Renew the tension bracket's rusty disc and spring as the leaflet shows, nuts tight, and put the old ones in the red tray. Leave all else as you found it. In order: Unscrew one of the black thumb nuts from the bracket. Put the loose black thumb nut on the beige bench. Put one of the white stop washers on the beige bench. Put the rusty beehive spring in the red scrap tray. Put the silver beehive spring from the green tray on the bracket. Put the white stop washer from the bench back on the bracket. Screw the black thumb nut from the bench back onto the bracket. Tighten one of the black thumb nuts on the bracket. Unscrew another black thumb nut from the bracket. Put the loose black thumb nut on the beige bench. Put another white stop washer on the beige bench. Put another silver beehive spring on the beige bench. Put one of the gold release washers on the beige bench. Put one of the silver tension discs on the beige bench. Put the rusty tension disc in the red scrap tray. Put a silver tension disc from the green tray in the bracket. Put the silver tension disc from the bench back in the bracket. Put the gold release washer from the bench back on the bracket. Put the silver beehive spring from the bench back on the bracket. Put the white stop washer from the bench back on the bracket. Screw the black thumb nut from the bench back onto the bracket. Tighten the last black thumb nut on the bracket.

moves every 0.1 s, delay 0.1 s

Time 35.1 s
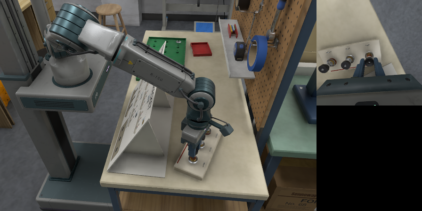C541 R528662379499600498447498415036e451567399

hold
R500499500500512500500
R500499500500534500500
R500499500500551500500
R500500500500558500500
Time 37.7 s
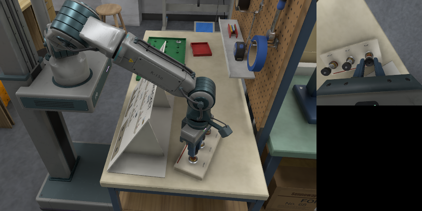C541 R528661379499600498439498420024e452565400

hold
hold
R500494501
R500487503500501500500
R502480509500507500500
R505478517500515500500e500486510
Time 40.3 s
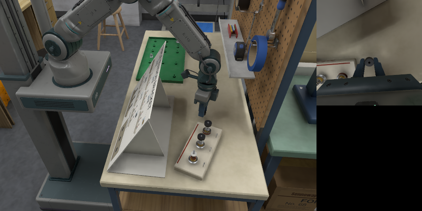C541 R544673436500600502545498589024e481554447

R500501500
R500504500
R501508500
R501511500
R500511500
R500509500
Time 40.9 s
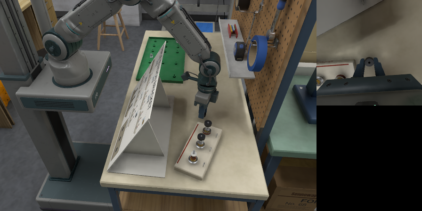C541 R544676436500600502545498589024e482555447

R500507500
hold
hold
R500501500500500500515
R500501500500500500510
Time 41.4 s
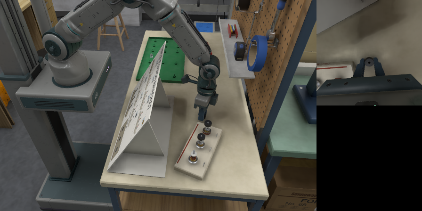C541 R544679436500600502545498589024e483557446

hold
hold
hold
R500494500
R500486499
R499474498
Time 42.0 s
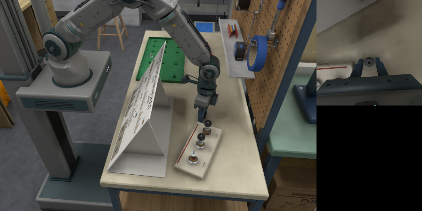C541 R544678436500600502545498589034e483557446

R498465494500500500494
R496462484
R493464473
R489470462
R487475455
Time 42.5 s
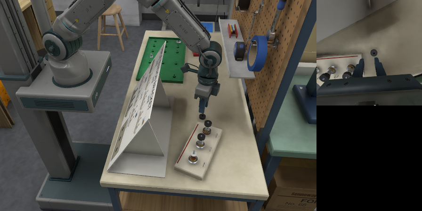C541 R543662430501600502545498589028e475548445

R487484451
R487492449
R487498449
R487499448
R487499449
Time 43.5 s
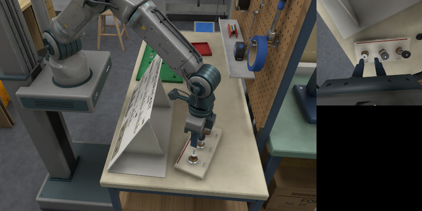C541 R529655381500600502545498589028e465553422

R499505497
hold
hold
R500500500
R500501500
R500506500
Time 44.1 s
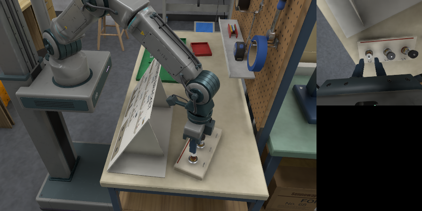C541 R529657380500600502545498589028e465553422

R499511500
R499516500
R500517500
R500515500
R500510500
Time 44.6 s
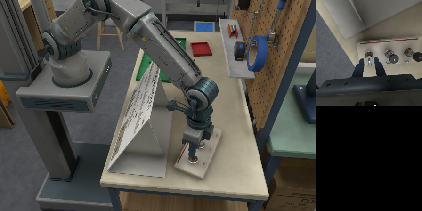C541 R529662380500600502545498589028e467556420

R500504500
hold
hold
R500501500
hold
R500501500
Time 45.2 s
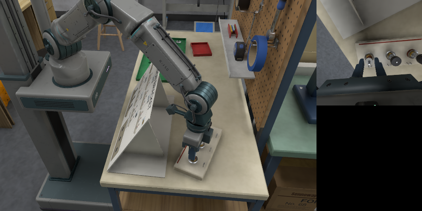C541 R529665380500600502545498589028e468557420

hold
hold
R500500500500500500480
hold
hold
hold
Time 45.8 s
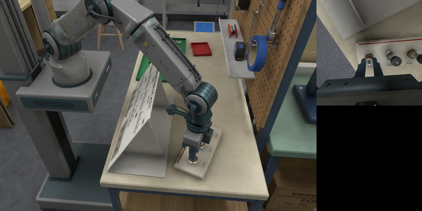C541 R529666380500600502545498589019e468557420

R500497500
R500490500
R500482502
R501476506
R502478517
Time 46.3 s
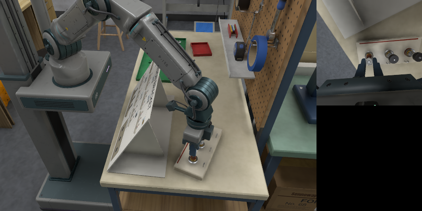C541 R529659380501600502545498589019e466554422

R504484533
R505493547
R507499554
R507505556
R507509556
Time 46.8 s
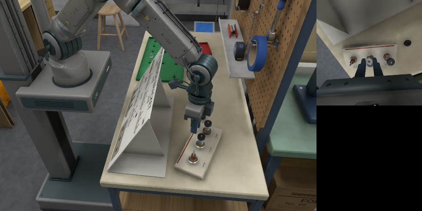C541 R531655400500600501545499589019e466547431

R506513556
R507514557
R507516556
R506518554
R505522545
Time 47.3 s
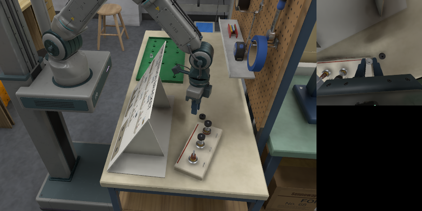C541 R535663429500600501545499589019e471544444

R504525533
R502524519
R501519508
R500510502
R500504500
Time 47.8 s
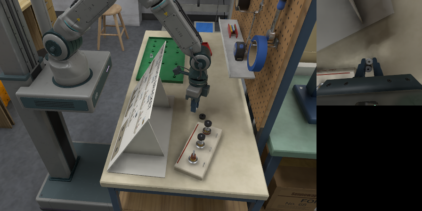C541 R537674442500600502545498589019e478549451

hold
R500500500
hold
R500502500
R500506500
R500509500
R500511500
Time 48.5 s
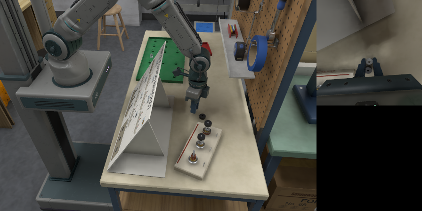C541 R536675442500600502545498589019e479550450

R500510500
R500509500
R500505500
R500502500
hold
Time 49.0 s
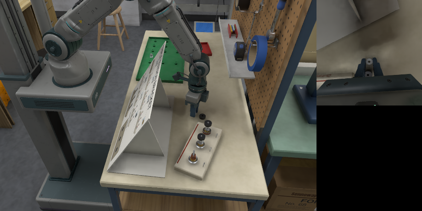C541 R536680442500600502545498589019e481553450

hold
R500500500500500500515
R500500500500500500510
hold
hold
R500497500
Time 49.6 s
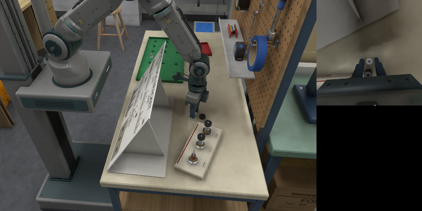C541 R537680442500600502545498589029e481553450

R500491500
R500480498e489489497
R499468494
R497464482500500500503
R495467469
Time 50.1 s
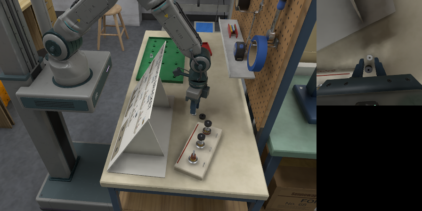C541 R536670440500600502545498590029e475547449

R494475456500500500496
R494481450
R494485448
R495487448
R495489447
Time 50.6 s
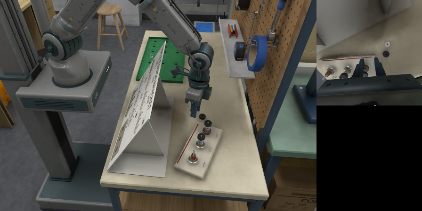C541 R534660420501600502544498590027e469544440

R494491447
R493493447
R493496448
R494499453
R495501462
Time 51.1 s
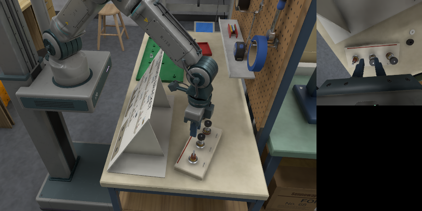C541 R530655392501600502544498590027e466548428

R497502473
R499505484
R500505493
R500503498
hold
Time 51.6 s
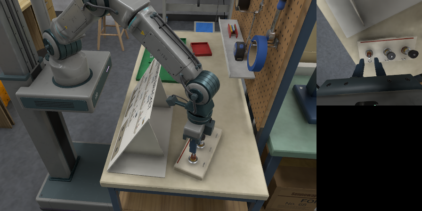C541 R529657379501600502544498590027e466553422

hold
R500508501
R500516501
R500524500
R500526500
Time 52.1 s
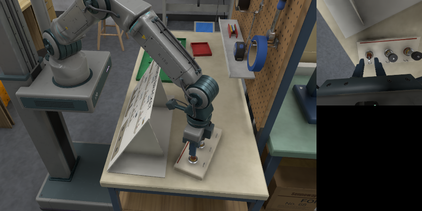C541 R529661380501600502544498590027e467555421

R500521500
R500513500
R500505500
hold
R500500500
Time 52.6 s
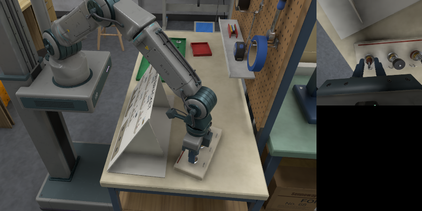C541 R529669380501600501544498590027e469559420

hold
R500500500500501500481
hold
R500499500500500500500
hold
R500499500
R500493500
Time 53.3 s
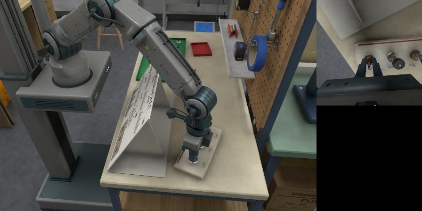C541 R529669379501600502545498589016e469559420

R500486500
R500480500
R500477501
R503474505
R507474512501498500500e494488507
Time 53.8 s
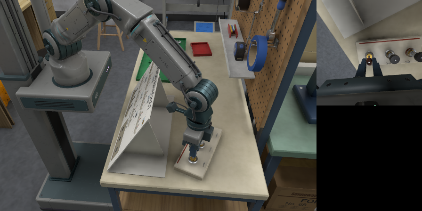C541 R529662380501600501545498589016e467555421

R513481526501496500500e499489511
R517491539500494500500e504491516
R518499551500492500500
R516501556500491500500
R512502556501491499500
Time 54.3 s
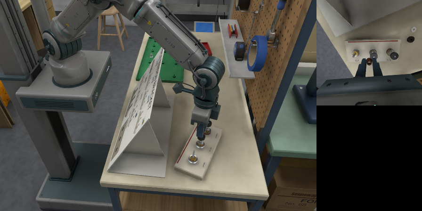C541 R536654395501600502537498593016e468550428

R510502557501491499500
R508502557500491500500
R507502558500492500500
R506502558501492499500
R505501557501491499500
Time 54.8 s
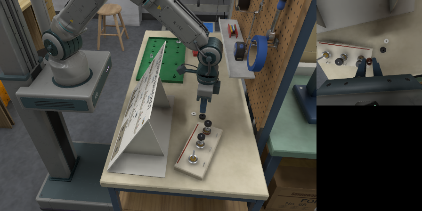C541 R541655427501600503521497598016e471544443

R505501557500491500500
R506502558500491500500
R506502559501491499500
R506502559501491499500
R506502558500492499500
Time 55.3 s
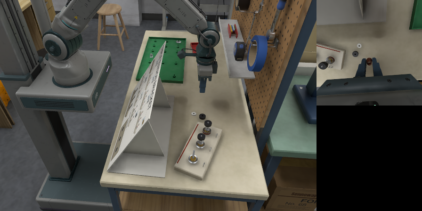C541 R544656454502600503507497600016e473543453

R506502558500492499500
R505502558500491499500
R506502557500491500500e510506522
R506503557500491500500e511509522
R506504557501492499500
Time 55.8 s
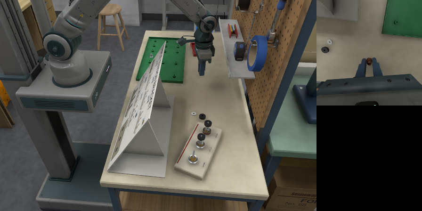C541 R547657484502600503491497600016e477545466

R506504557501491499500
R506504558500491499500
R506505558500491499500
R506505558500492499500
R506505556500492499500
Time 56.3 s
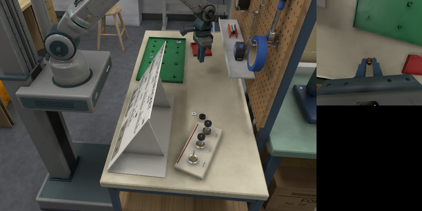C541 R550659514503600504475497597016e483551480

R506505556500491499500
R505505557501491499500
R505505557501491499500
R506506557500491499500
R506506557500491499500
